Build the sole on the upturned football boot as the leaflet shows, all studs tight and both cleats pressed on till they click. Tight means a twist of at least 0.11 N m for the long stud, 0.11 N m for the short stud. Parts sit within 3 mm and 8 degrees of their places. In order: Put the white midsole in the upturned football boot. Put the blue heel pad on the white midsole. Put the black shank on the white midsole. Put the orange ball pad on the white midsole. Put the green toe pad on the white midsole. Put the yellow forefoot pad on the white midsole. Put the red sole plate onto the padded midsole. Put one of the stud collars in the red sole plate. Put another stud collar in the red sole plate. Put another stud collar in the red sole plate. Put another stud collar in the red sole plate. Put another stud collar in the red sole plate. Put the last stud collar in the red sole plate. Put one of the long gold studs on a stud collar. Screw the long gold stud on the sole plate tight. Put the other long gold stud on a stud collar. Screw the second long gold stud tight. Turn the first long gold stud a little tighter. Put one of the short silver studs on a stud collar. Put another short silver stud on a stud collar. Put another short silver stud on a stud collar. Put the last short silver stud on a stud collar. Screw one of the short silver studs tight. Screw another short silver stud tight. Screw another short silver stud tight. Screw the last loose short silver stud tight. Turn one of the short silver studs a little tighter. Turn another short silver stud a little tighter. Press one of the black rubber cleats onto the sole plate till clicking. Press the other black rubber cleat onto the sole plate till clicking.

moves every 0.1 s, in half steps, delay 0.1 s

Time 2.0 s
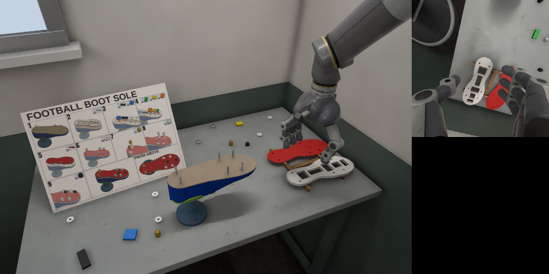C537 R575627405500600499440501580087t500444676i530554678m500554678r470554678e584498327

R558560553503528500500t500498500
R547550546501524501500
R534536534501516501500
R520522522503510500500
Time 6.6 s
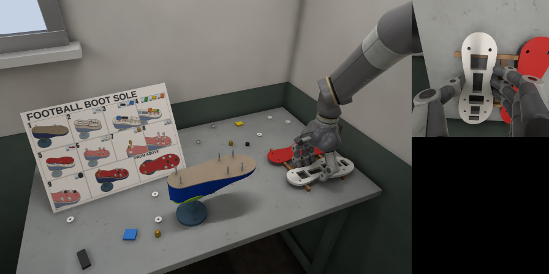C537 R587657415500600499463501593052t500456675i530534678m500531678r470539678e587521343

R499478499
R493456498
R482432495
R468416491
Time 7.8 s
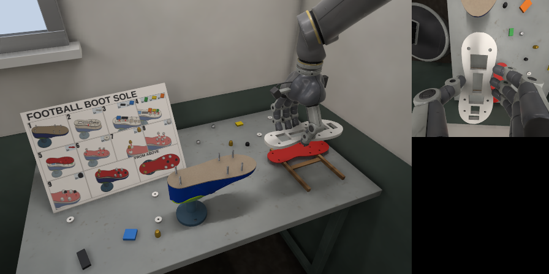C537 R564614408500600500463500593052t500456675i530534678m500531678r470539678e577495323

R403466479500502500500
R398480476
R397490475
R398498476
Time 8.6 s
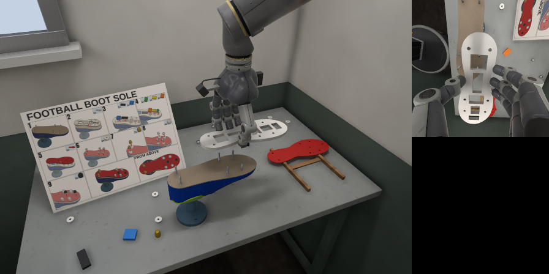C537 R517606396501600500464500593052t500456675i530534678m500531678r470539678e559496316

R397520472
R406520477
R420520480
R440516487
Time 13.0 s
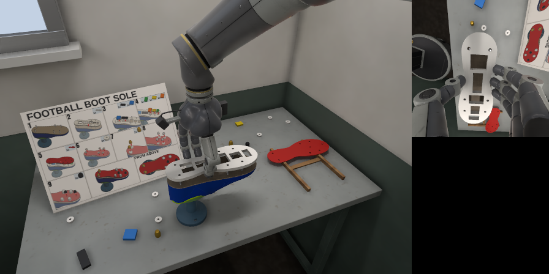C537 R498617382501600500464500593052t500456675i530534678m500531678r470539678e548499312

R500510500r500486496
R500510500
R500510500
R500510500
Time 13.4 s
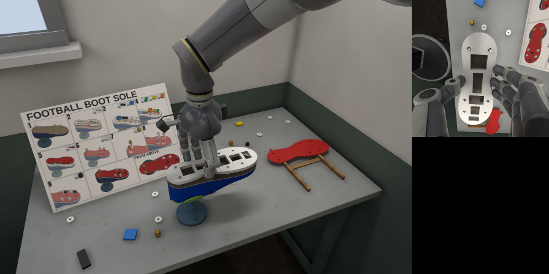C537 R498619382501600500464500593052t500456675i530534678m500531678r470538677e548500312

R499510499
R499508499
R499508499
R499510499
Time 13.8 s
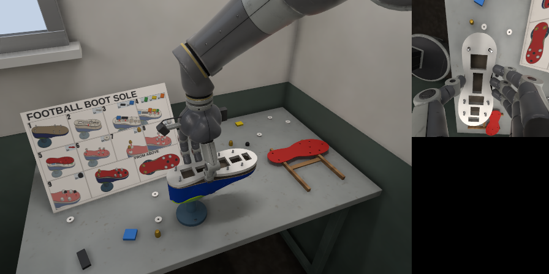C537 R498621382501600500464500593052t500456675i530534678m500531678r470538677e547501313

R497510500
R500500500
hold
hold
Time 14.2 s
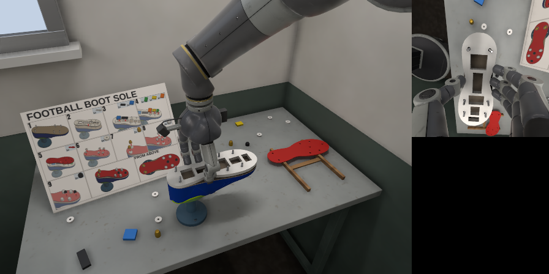C537 R498622382501600501464500593052t500456675i530534678m500531678r470538677e547502313

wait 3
Rt500524496m500487497r500488499
Rt500511500i500498501m500495500r500500502
Rt500496506i500527505m500517506r500525506
Rt500469505i500565496m500543504r500562495
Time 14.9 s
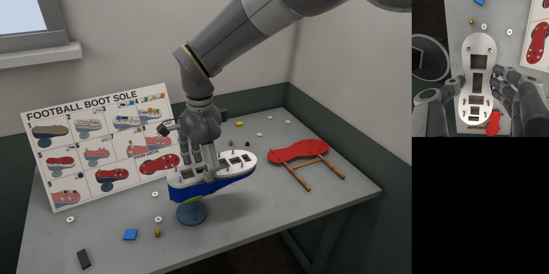C537 R498622382501600500464500593052t500455676i530534678m500531678r470539678e547502313

Rt500456500i500577483m500547501r500576481
Rt500461497i500555481m500538496r500552481
Rt500476495i500524487m500524495r500522488
Ri500515489m500513496r500513490
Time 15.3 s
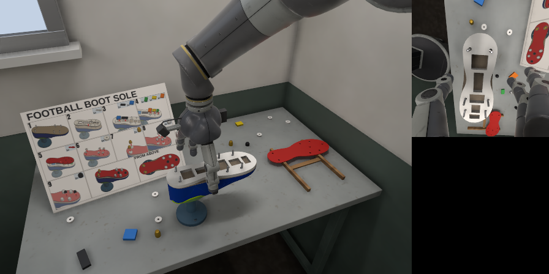C537 R498622382501600500464500593134t500420680i530608669m500578682r470611668e547502313

Rt500493497i500512491r500510492
R500498500t500499498m500499499
R499484499t500508499m500489500
R494468497500498500500t500510499m500488500
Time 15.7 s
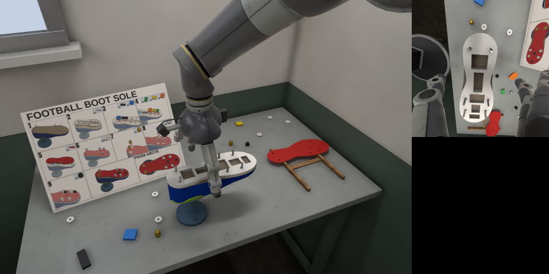C537 R498622382501600500464500593152t500410677i530623658m500590678r470623658e547502313

R478462490500482500500t500511499m500489499
R456466481500462500500t500508499m500490499
R439476471500448500500t500507500m500489500
R432484470500440500500t500506500m500488500
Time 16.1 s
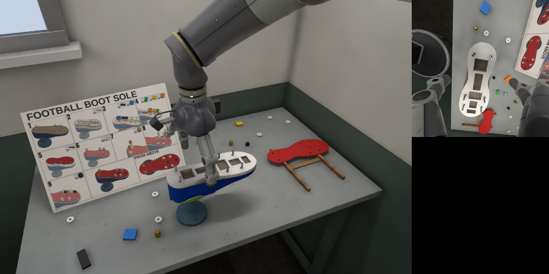C537 R493615379501600501451500587128t500422676i530623659m500574678r470624658e547500311

R432488467500438500500t500507500m500487500
R432490467500438500500t500507500m500488500
R430490467500438500500t500508500m500488500
R430490467500440500500t500508499m500488500
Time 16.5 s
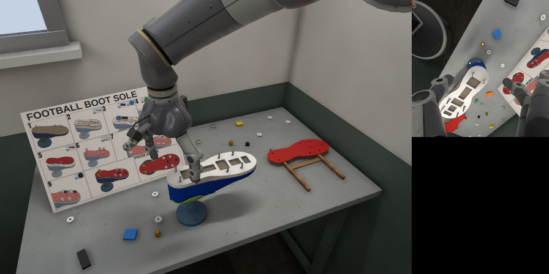C537 R478612372500600501416500555106t500430676i530623659m500559678r470624658e544502310

R429492469500440500500t500509500m500488496
R427492469499440501500t500509500m500488491
R427498466499440501500t500510500m500487483
R430504467500438500500t500510500m500488486
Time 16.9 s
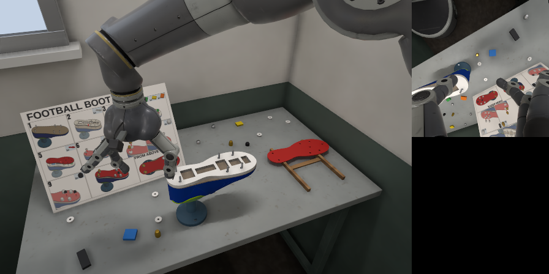C537 R464610366500600501401500517085t500437676i530623659m500546676r470624658e538508311

R432518470500438500500t500510500m500490492
R436534471500440500500t500511494m500497497
R449552479501440501500t500512489m500497499
R464564484500438503500t500512485
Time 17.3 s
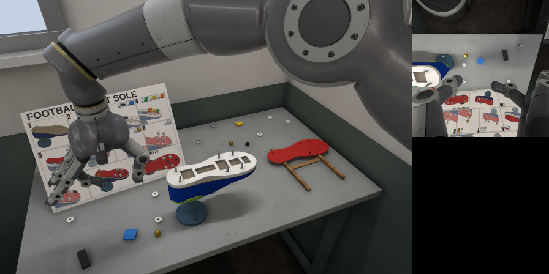C537 R447614358501600500407501464057t500450675i530623659m500531661r470624658e529519310

R483572493500438500500t500513486
R497578500500438500500t500509493
R506578503500440503500t500501503i500500499m500493498r500499500
R514576506500440503500t500493505i500502498m500499500r500501499
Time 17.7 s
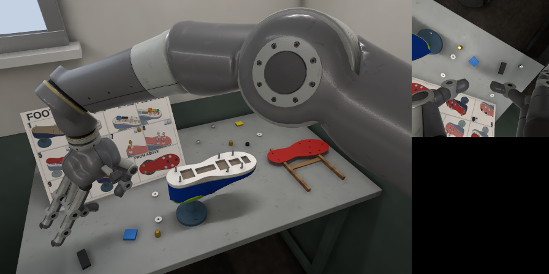C537 R442629356501600500434501425040t500466659i530623659m500530660r470624658e525530313

R514574506501438501500t500499498
R511574506501440501500t500502496m500503501
R508568503500448500500t500504496
R507554505500458500500t500503498
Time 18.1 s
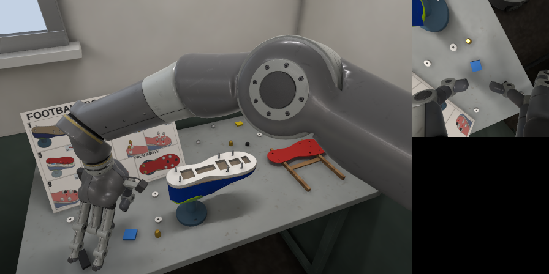C537 R444646357500600500475500403040t500465659i530622660m500528660r470622659e526537318

R503536503501472501500t500503499m500499500
R503522503501486501500i500504496m500501500
R503510500
R503504500500500500500t500501500m500501500
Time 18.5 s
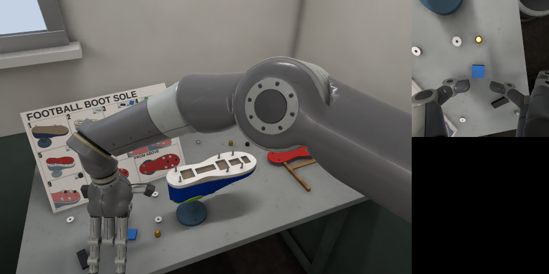C537 R445655358500600500498500400038t500468658i530622659m500528660r470623659e525543319

hold
hold
hold
R507510502
R514520504
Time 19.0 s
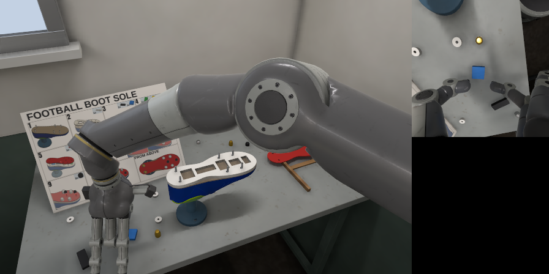C537 R446656358500600500498500400038t500468658i530622659m500529660r470623659e525543319

R517530504
R513532502
R507526502
R503516500
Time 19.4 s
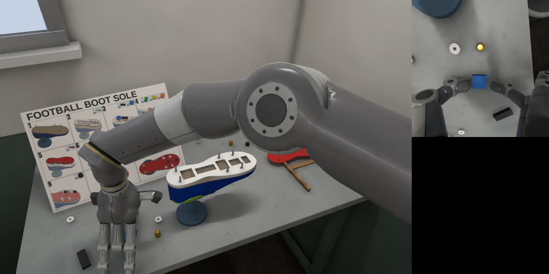C537 R449662359500600500498500400038t500468658i530622659m500529660r470623659e526545321

hold
hold
hold
Rt500505500i500503498m500495500
hold
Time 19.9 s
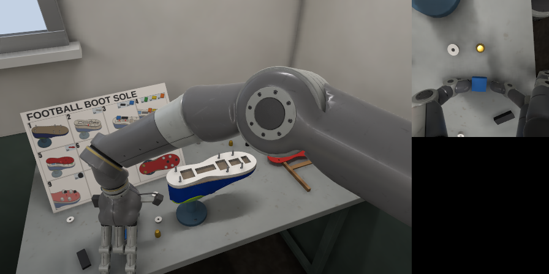C537 R449664359500600500498500400038t500468658i530622659m500529660r470623659e526546321

Rm500495500
Rt500503500m500495500
Rt500503500m500495500
R500500500m500495500
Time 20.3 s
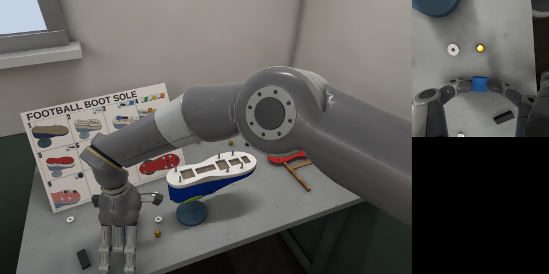C537 R449664359500600500498500400028t500473658i530624657m500524660r470623659e526546321

Rt500499500m500499500
Rt500501499i500497503m500497498r500500499
Rt500501498i500493506m500496497r500496503
Rt500503499i500493506m500494498r500494505
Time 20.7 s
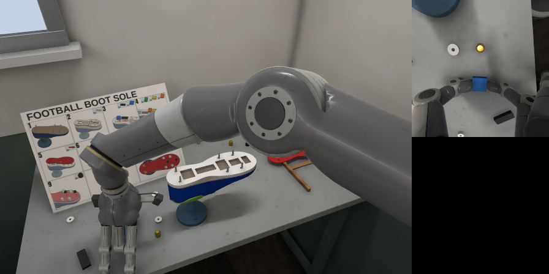C537 R449664359500600500498500400026t500473658i530624657m500522660r470622659e526546321

Rt500503499i500492506r500496503
Ri500492506m500495499r500497502
Ri500492506
Rt500504499i500492505m500495498r500498501
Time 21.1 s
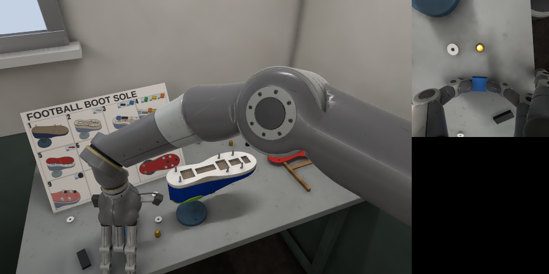C537 R449664359500600500498500400024t500473658i530614665m500521660r470614666e526546321

hold
R501496504
R501484504i500493505
R503460503501508499500
